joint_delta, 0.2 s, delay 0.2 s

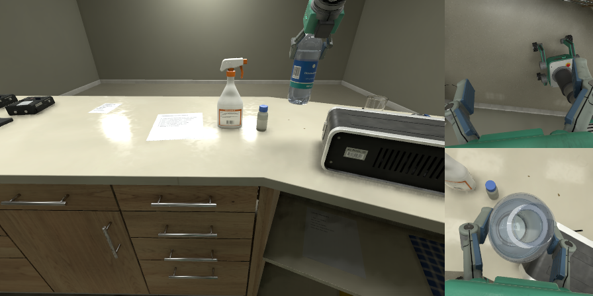R joints 159 11 -7 78 -22 -43 24, 635 -481 299, 56 -27 -79, -44 -90 0, 67. L joints 151 2 -2 71 -1 -80 -3, 563 321 240, 0 0 -100, 0 -100 0, 116. Torso joints 230. Base. Head -21 30. Camera 129 -34 358, 81 -31 -50, -35 -94 0

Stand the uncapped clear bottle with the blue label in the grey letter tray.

R559502558591503528442493 L500500500501500501500500 B500500500 E501500
